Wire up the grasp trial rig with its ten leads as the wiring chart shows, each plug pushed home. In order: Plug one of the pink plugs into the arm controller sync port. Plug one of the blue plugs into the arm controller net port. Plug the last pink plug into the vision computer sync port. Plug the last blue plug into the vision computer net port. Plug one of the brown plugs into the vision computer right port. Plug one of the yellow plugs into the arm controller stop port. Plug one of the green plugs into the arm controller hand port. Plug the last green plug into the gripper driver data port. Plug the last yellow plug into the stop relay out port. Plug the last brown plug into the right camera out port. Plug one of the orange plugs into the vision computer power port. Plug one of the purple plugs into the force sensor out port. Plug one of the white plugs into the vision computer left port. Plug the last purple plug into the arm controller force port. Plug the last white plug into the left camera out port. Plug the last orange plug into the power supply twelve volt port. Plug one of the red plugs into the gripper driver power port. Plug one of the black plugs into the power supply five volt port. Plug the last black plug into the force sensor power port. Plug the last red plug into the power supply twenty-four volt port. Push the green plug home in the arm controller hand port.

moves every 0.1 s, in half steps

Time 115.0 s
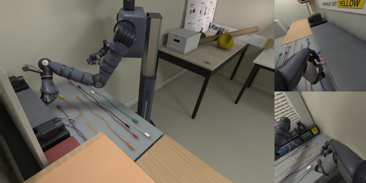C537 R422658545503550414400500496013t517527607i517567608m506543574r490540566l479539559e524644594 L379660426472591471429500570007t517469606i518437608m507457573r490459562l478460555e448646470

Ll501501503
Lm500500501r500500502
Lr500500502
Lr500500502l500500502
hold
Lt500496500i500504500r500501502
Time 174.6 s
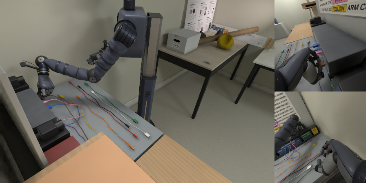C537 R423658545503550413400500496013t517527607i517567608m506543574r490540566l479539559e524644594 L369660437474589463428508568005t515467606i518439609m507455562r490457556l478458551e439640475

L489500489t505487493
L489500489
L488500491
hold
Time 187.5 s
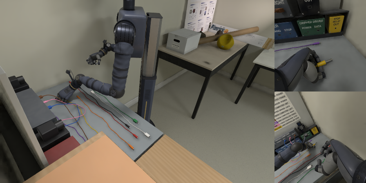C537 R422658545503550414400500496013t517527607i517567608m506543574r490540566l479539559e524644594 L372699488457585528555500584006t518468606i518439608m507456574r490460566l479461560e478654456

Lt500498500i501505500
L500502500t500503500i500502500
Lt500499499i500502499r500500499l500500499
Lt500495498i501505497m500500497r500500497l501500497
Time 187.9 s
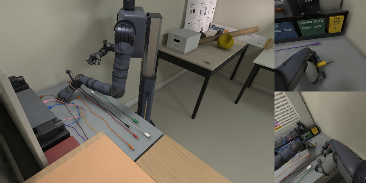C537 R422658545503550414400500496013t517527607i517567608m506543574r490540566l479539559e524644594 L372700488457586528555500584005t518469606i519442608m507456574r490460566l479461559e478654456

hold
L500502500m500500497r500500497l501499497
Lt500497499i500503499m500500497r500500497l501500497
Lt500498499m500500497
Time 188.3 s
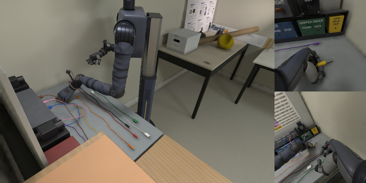C537 R422658545503550414400500496013t517527607i517567608m506543574r490540566l479539559e524644594 L373700488457585528555500584003t518467606i519442607m507456569r490460562l479461555e478654456

Lm500500497r500499497l500499498
Lt500497499i501504499m500500497
Li501505498m500500497r500499498l500499499
Lt500496498m500500497r500499498l500499498
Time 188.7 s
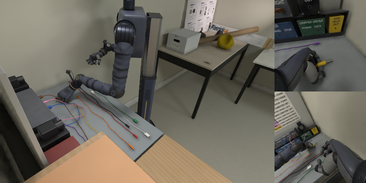C537 R422658545503550414400500496013t517527607i517567608m506543574r490540566l479539559e524644594 L373700488456585528555500584003t518467606i519442608m507456566r490459559l479460554e478654456

L500500500r500499498
L500496500m500499498r500499498
L499492498t500497498l500499499
L499482498500498500500t499499499i500503499m500499500r500499499e495498495
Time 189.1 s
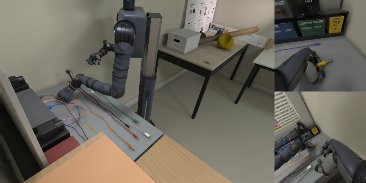C537 R422658545503550414400500496013t517527607i517567608m506543574r490540566l479539559e524644594 L372698488457586528555500584003t518467606i519442608m507455563r490458557l478458552e478654456

L499476496502494501500m500501502r500500501l500501501e491496489
L498478491502486499500m500501503r500500502l500501502e486496492
L497482487502478499500t500499499m500501503r500500503l501501503
L497486487504476499500e486500506
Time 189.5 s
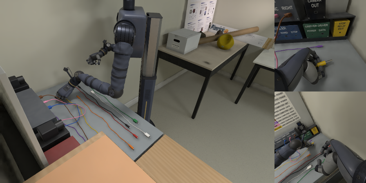C537 R422658545503550414400500496013t517527607i517567608m506543574r490540566l479539559e524644594 L372694486454585525544498590003t518467606i518441608m507456567r490458559l479459554e476653455

L497490487504474499500e478496496
L498494485504474499500e474494495
L498496485504474499500e476494498
L498496485504474499500
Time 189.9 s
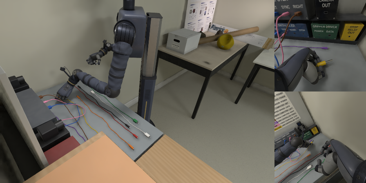C537 R422658545503550414400500496013t517527607i517567608m506543574r490540566l479539559e524644594 L371692482450585518526495597003t518467606i518441608m507456567r490458560l479459555e471652454

L496494484504474501500e479498507
L498496485502474499500e475494499
L497496482502474499500
L496496484504474499500
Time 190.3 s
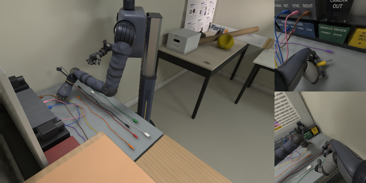C537 R422658545503550414400500496013t517527607i517567608m506543574r490540566l479539559e524644594 L371692478447584510506492600003t518467606i518441608m507456567r490458560l479459555e467652456

L498496485504474499500
L500494485504476499500
L500494485504476499500
L498496485502474499500e483498516
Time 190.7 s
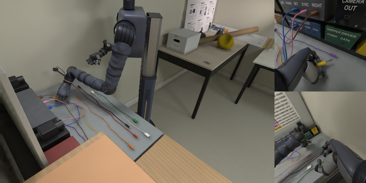C537 R422658545503550414400500496013t517527607i517567608m506543574r490540566l479539559e524644594 L371691474447584503487489598003t518467606i518441608m507456567r490458560l479459555e464652461

L496496484502474499500
L496494484504474499500
L497494482504474501500
L497494482504474501500
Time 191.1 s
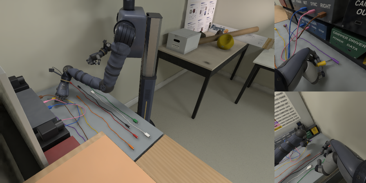C537 R422658545503550414400500496013t517527607i517567608m506543574r490540566l479539559e524644594 L370689470447584494468486594003t518467606i518441608m507456567r490458560l479459555e461651465

L497494481504474499500
L498496479502474499500
L499496475502474499500
L500494471504474499500
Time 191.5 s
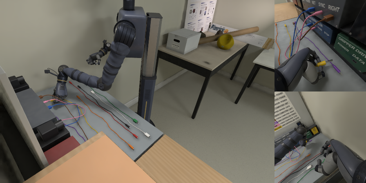C537 R422658545503550414400500496013t517527607i517567608m506543574r490540566l479539559e524644594 L369688465449585486450484585003t518467606i518441608m507456567r490458560l479459555e457650468

L502496469504476499500
L506498464504476499500
L507496460502478501500
L509496461502482501500
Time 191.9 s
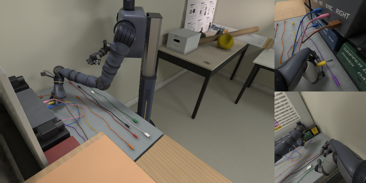C537 R422658545503550414400500496013t517527607i517567608m506543574r490540566l479539559e524644594 L371688457452585480436481575003t518467606i518441608m507456567r490458560l479459555e454649469

L511496461502484499500
L512496462502486499500
L514496462502490501500
L521500462
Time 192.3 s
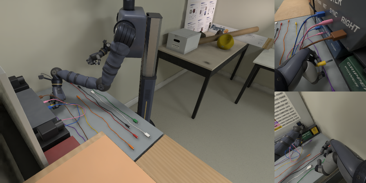C537 R422658545503550414400500496013t517527607i517567608m506543574r490540566l479539559e524644594 L374687449454586478430480568003t518467606i518441608m507456567r490458560l479459555e455649466

L524500465500498500500
L522500471
L517498476
L514500481
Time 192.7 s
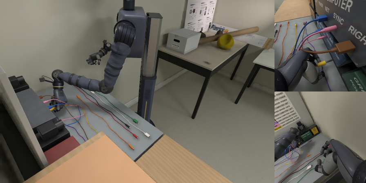C537 R422658545503550414400500496013t517527607i517567608m506543574r490540566l479539559e524644594 L378687442454586478429480568003t518467606i518441608m507456567r490458560l479459555e460651462

L509500488
L504500493
hold
hold
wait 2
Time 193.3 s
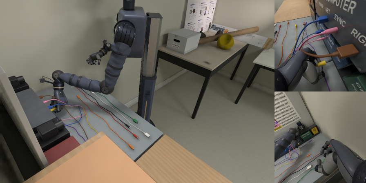C537 R422658545503550414400500496013t517527607i517567608m506543574r490540566l479539559e524644594 L379687441454586477429480568003t518467606i518441608m507456567r490458560l479459555e461651461

L498500499501500502500
L496500499503500503500
L496498499507500504500
L497496497509500506500
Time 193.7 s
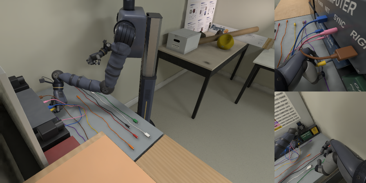C537 R422658545503550414400500496013t517527607i517567608m506543574r490540566l479539559e524644594 L378687441452586480430476567003t518467606i518441608m507456567r490458560l479459555e461651461

L497496495511500507500
L495498495511500507500
L495498496507500506500
L497498497505500504500
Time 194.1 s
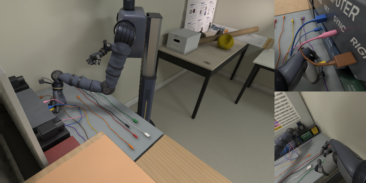C537 R422658545503550414400500496013t517527607i517567608m506543574r490540566l479539559e524644594 L377686440448584486431469565003t518467606i518441608m507456567r490458560l479459555e463651461

hold
hold
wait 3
L501500498
L499500498
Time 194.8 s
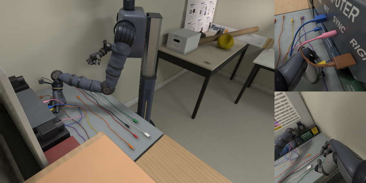C537 R422658545503550414400500496013t517527607i517567608m506543574r490540566l479539559e524644594 L377686440448584487431468565003t518467606i518441608m507456567r490458560l479459555e463651461

L499500496
L497500495
hold
L497500497
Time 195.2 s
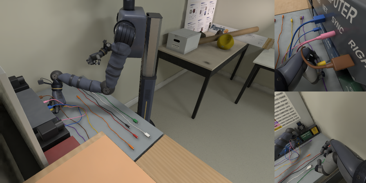C537 R422658545503550414400500496013t517527607i517567608m506543574r490540566l479539559e524644594 L377686439448584487431468565003t518467606i518441608m507456567r490458560l479459555e462651460

L497502497
hold
L499500498
L497500497
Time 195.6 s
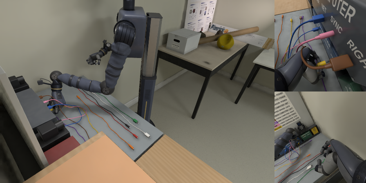C537 R422658545503550414400500496013t517527607i517567608m506543574r490540566l479539559e524644594 L376687439448584487431468565003t518467606i518441608m507456567r490458560l479459555e462651460

L497500497
hold
L499498498
L499498498
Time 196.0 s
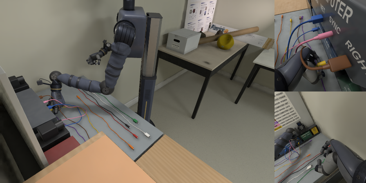C537 R422658545503550414400500496013t517527607i517567608m506543574r490540566l479539559e524644594 L375687438448584487431468565003t518467606i518441608m507456567r490458560l479459555e461651460

L499500498
L499500498
L499500498
L499500498
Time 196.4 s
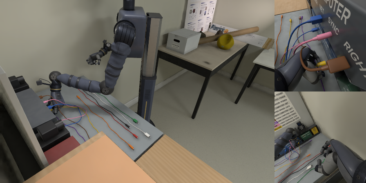C537 R422658545503550414400500496013t517527607i517567608m506543574r490540566l479539559e524644594 L375687438448584487431468565003t518467606i518441608m507456567r490458560l479459555e461651460

L497500497
hold
L497498497
L497498497
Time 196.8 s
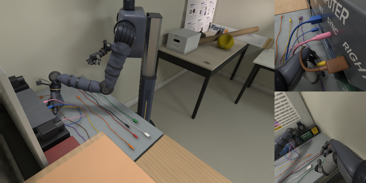C537 R422658545503550414400500496013t517527607i517567608m506543574r490540566l479539559e524644594 L375686437448584487431468565003t517467606i518441608m507456567r490458560l479459555e461651460

L495500496t501498499i501505498
Lt501497499r500500499l500500499
L500500500m500500499
Li501506497m500499498r499500498l500500498
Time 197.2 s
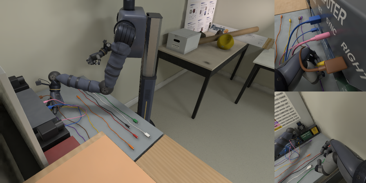C537 R422658545503550414400500496013t517527607i517567608m506543574r490540566l479539559e524644594 L375686437448584486431468565003t518467606i518441608m507456567r490458559l479459554e461651459

Lt500496498r499499498l500499498
Lm500499498
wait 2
Lr500500499
L498498499t500495498i501507497m500500499
Lt500494497l500500499
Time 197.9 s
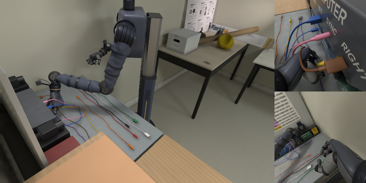C537 R422658545503550414400500496013t517527607i517567608m506543574r490540566l479539559e524644594 L374686437448584487431468565003t518467606i518442608m507455564r490457557l478458552e460651460

L501500498t501494497r500499499
hold
L499500498
hold
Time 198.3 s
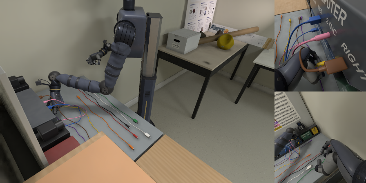C537 R422658545503550414400500496013t517527607i517567608m506543574r490540566l479539559e524644594 L374686437448584487431468565003t518466606i518442608m507455563r490457556l478458551e460651459

Lt501494497i502508496
Lt501492497i502509495
L497500497t501491496i502511494
Lt501489495i502512493m500500499
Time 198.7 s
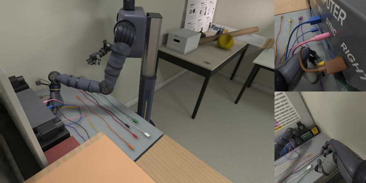C537 R422658545503550414400500496013t517527607i517567608m506543574r490540566l479539559e524644594 L374686437448584486431468565003t517466606i518442608m507455563r490457556l478458551e460650459

Lt502488494i503513493
Lt502487493i503514492
L498498499
hold
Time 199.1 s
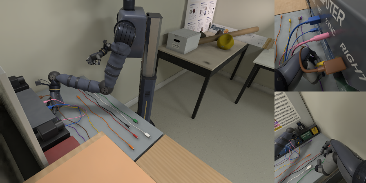C537 R422658545503550414400500496013t517527607i517567608m506543574r490540566l479539559e524644594 L374686437448584486431468565002t518466606i518442608m507455562r490457556l478458551e460650459

L496500499
hold
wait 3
L497500497
hold
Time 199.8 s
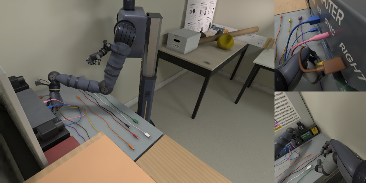C537 R422658545503550414400500496013t517527607i517567608m506543574r490540566l479539559e524644594 L374686437448584486431468565002t518466606i518442608m507455562r490457556l478458551e460650459

L495498496
L495498495
L497500495
L497500495
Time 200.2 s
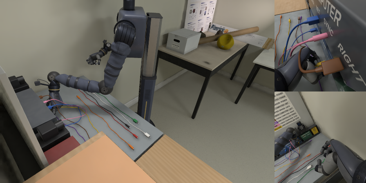C537 R422658545503550414400500496013t517527607i517567608m506543574r490540566l479539559e524644594 L374686436448584487431468565002t517466606i518442608m507455562r490457556l478458551e460650459

L495500495
L493500494
L493500494
L493500494
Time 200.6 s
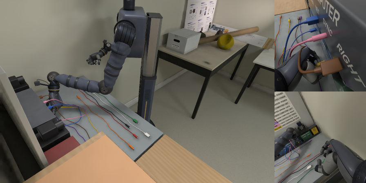C537 R422658545503550414400500496013t517527607i517567608m506543574r490540566l479539559e524644594 L373686436448584486431468565002t517466605i518442608m507455562r490457556l478458551e459650459

L494500492
L492500492
hold
L492498492
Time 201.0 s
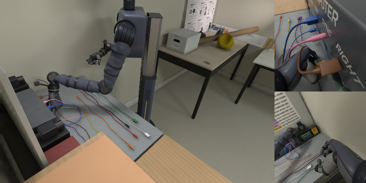C537 R423658545503550414400500496013t517527607i517567608m506543574r490540566l479539559e524644594 L373687436448584486431468565002t517466605i518442608m507455562r490457556l478458551e459650459

L490498491
L491500489
hold
L492498492
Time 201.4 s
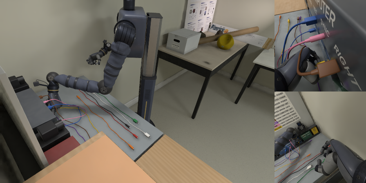C537 R422658545503550414400500496013t517527607i517567608m506543574r490540566l479539559e524644594 L372687435448584486431468565002t517466605i518442608m507455562r490457556l478458551e459650459

L492498492
L492500492
L490500491
L490498491
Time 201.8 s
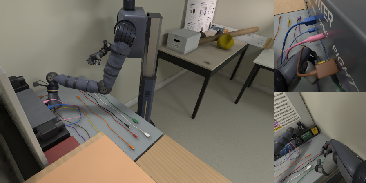C537 R423658545503550414400500496013t517527607i517567608m506543574r490540566l479539559e524644594 L372687434448584486431468565002t517466605i518442608m507455562r490457556l478458551e458650459

L490498491
L492500492
hold
L492500492
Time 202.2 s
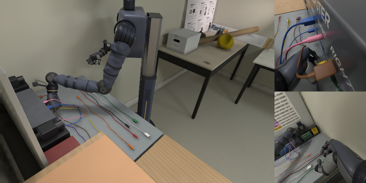C537 R423658545503550414400500496013t517527607i517567608m506543574r490540566l479539559e524644594 L371687434448584486431468565002t517466605i518442608m507455562r490457556l478458551e458649458

hold
L492500492
L490500491
hold
hold
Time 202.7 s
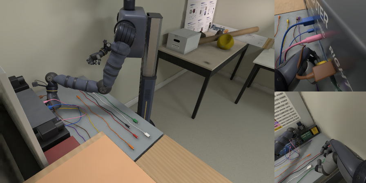C537 R423658545503550413400500496013t517527607i517567608m506543574r490540566l479539559e524644594 L371687434448584486431468565002t517466605i518442608m507455562r490457556l478458551e457649458

L495500495
L499500498
L500500500
L503500503
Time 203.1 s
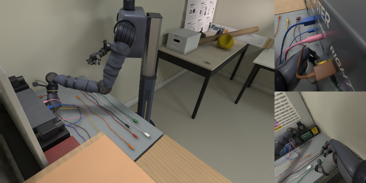C537 R422658545503550414400500496013t517527607i517567608m506543574r490540566l479539559e524644594 L371687434447584486431468565002t518466606i518442608m507455562r490457556l478458551e458649459

L503498503
L505498505t502489495i502512493r500500499
Lt502488494i503513492
Lt502487494
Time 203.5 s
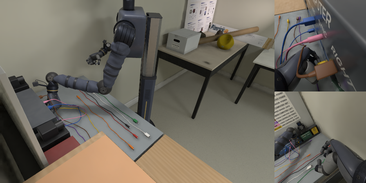C537 R422658545503550414400500496013t517527607i517567608m506543574r490540566l479539559e524644594 L372687434448584486431468565002t519466606i518442608m507455562r490457556l478458551e458650459

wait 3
L502500501t500493497i501507496
Lt499500500i500501500
L500498500t500502500i500499500
Lt501503500i500498500
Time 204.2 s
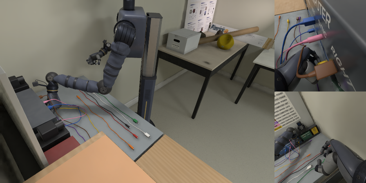C537 R422658545503550414400500496013t517527607i517567608m506543574r490540566l479539559e524644594 L372686434448584487431468565005t519468607i518441609m507455562r490457556l478458551e458650459

L500500500t501504499i500497499
Lt500506500i499493499m500501503r500501502l500501501
Lt499504500m500501506r500503503l501503503
Lt498501501m500500507r500501505l501502505
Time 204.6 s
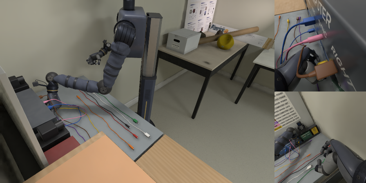C537 R422658545503550414400500496013t517527607i517567608m506543574r490540566l479539559e524644594 L372686434448584486431468565013t519473606i517434608m507456567r490459558l478460553e458650459

Lt499499500i500499500m500500506r500501503
Re500498508 L507498506t499499500m499500506r500499505l500500502
R502502501e501496519 L513494512r500501505l500500502
R505504504e503494526 L521490520
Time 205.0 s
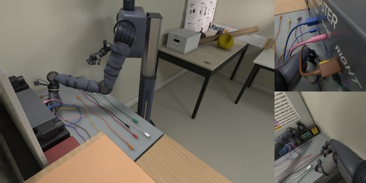C537 R423659545503550414400500496013t517527607i517567608m506543574r490540566l479539559e524644596 L373686436448584487431468565013t517472606i517433608m506456573r490459564l479461557e459650459

R507504506e503492528 L527486530m500500501l500500502
R506504508e505490526 L524480540r500500501l500500502
R506506508e505490526 L518474547
R506506508e505488528 L514470554500502500500l501500502
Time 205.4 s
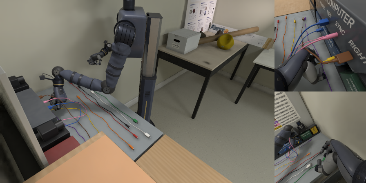C537 R424660547503550414400500496013t517527607i517567608m506543574r490540566l479539559e525642602 L378681445448584487431468565013t517472606i517433608m506456574r490460566l478461559e463652463

R507506506e505488526 L509470558500504500500
R509508506 L504476559498508499500
R508508508 L502480561496514501500
R508506508 L502488563496518501500e505502512
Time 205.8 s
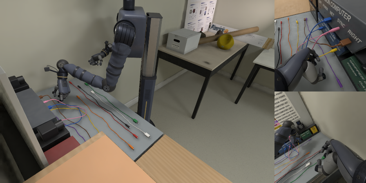C537 R426661548503550414400500496013t517527607i517567608m506543574r490540566l479539559e526639606 L379675459446584489437469571013t517472606i517433608m506456574r490460566l479461560e463652468

R509506506 L501496565496522501500
R507508506 L500498562494524500500
R506508508 L500498560494526500500
R506506508 L500498562496526501500
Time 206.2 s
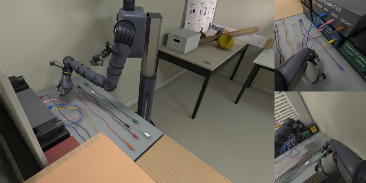C537 R427663550503550414400500496013t517527607i517567608m506543574r490540566l479539559e528638607 L379675473445583496452472583013t517472606i517433608m506456574r490460566l479461560e465652471

R506506508 L499498564496524501500e502502509
R508506508 L501498565494524500500
R509506506 L504498561494526500500
R509506506 L508500554496528501500
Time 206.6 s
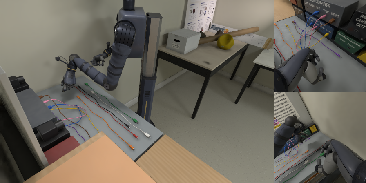C537 R429664552503550413400500496013t517527607i517567608m506543574r490540566l479539559e529637608 L380675487444583503468476592013t517472606i517433608m506456574r490460566l479461560e465653473

R508506508 L513500545495528503500
R506506508 L518502540493526502500
R507508506 L521506537494526500500
R509508506 L522506535494528500500e515504481
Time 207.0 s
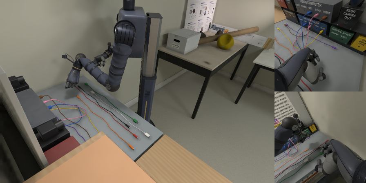C537 R430666553503550414400500496013t517527607i517567608m506543574r490540566l479539559e531635609 L383675496445583510488480597013t517472606i517433608m506456574r490460566l479461560e469654472

R508506508 L522506533494528500500
R507506506 L522508533496526501500
R507506506 L520508534496526501500
R507506506 L520506534494528500500
